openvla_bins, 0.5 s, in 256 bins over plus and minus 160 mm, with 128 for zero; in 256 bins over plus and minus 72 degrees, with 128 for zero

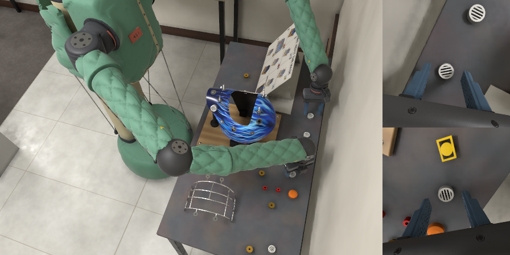R 435 187 1355, 10 52 85, 94 -32 9, 50. L 567 -73 1499, 7 74 67, -99 -2 12, 50. Base. Camera 2044, -10 -52 -85

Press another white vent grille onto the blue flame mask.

128 128 128 128 128 128 117 128 138 141 128 128 127 117 128 128 128
